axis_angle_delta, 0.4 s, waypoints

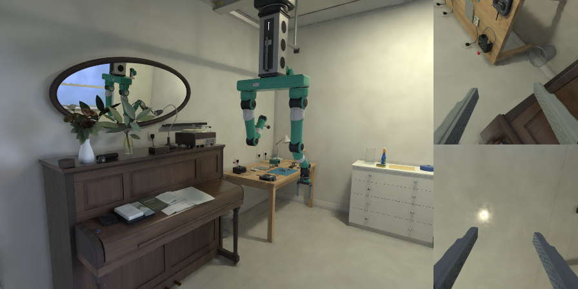R 175 -212 923, 0 0 -100, 0 100 0, 80. L 353 326 1353, 51 55 -66, -54 -39 -75, 80. Base. Camera -1656 -819 1554, 77 62 -13, 63 -78 0

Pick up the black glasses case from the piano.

right position: 0.0 0.0 0.0
left position: 0.0 0.0 0.0; rotation: 0.62 -0.57 0.54 0.1
base: -0.2 0.3 0.4
